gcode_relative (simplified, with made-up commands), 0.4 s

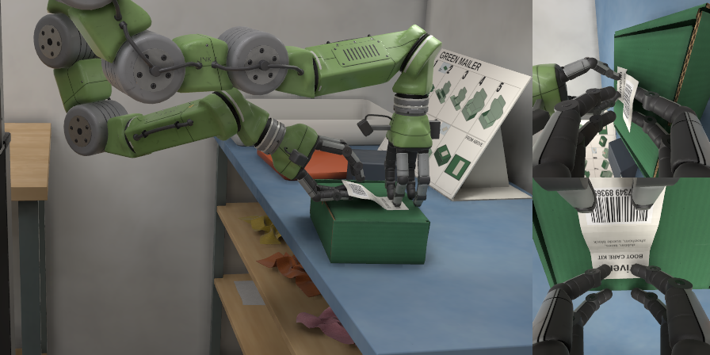R 632 -18 90, 3 0 -100, 4 100 0, 24, tips 19 -20 147, 18 20 147, -18 21 147, -18 -21 146. L 532 -17 116, 89 -2 -46, -46 1 -89, 21, tips 18 22 146, 18 -15 146, -18 -14 146, -18 20 146. Base. Camera 162 -1470 531, 15 95 -27, 99 -14 5

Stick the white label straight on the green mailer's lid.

T1 G91 G1 X-0.1 Y0.0 Z-5.9 A0.0 B0.0 C0.0 S38.1
T2 G91 G1 X-5.2 Y0.6 Z-0.5 A0.1 B0.2 C-5.8 S21.2
